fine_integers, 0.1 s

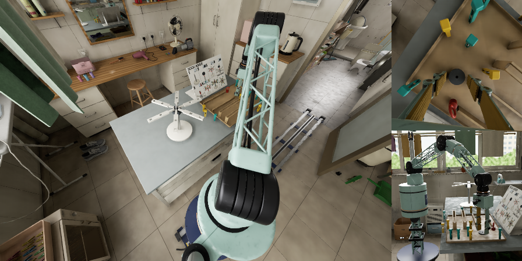R 625 -825 877, 0 0 -100, -50 87 0, 70. Base. Camera 39 163 1643, 48 -38 -79, -62 -78 0
62484,-82535,87683,8077,-30328,-34,6984,0,0,0

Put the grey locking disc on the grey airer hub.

62485,-82535,86983,8125,-30337,44,6980,0,13,2
